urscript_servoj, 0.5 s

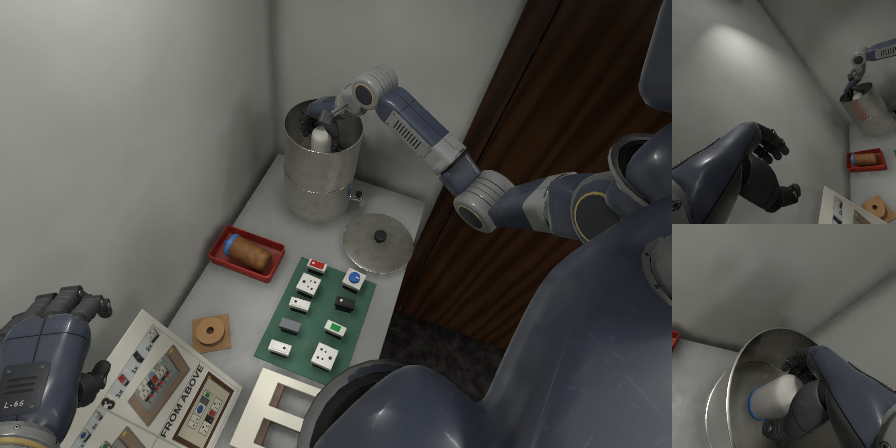R joints 22 44 -33 70 21 -71 4, 646 -211 944, -1 0 -100, 99 11 -1, 73, tips 15 3 124, 21 91 126, 4 91 126, -13 91 122, -28 92 108. L joints 70 37 -4 119 88 -111 -26, 355 342 1184, 44 -25 -86, -74 43 -51, 43, tips 15 -18 124, 21 -76 125, 4 -76 125, -13 -77 122, -27 -79 110. Torso joints 652. Base. Camera 100 284 1638, 40 -43 -81, -64 -76 9
servoj([0.3877, 0.7704, -0.5737, 1.2160, 0.3635, -1.2350, 0.0652]) # right
rq_move(61) # right
set_thumb([0.015, 0.003, 0.124]) # right
set_index([0.021, 0.091, 0.126]) # right
set_middle([0.004, 0.091, 0.126]) # right
set_ring([-0.013, 0.091, 0.122]) # right
set_little([-0.028, 0.092, 0.108]) # right
servoj([1.2278, 0.6534, -0.0666, 2.0807, 1.5410, -1.9426, -0.4460]) # left
rq_move(140) # left
set_thumb([0.015, -0.018, 0.124]) # left
set_index([0.021, -0.076, 0.125]) # left
set_middle([0.004, -0.076, 0.125]) # left
set_ring([-0.013, -0.077, 0.122]) # left
set_little([-0.027, -0.079, 0.110]) # left
set_torso([0.652])
set_base([0.000, 0.000, 0.0000])

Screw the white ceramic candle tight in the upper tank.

servoj([0.4401, 0.8312, -0.5588, 1.1052, 0.6866, -1.2427, -0.4380]) # right
rq_move(62) # right
set_ring([-0.013, 0.092, 0.122]) # right
set_base([0.000, 0.000, 0.0002])
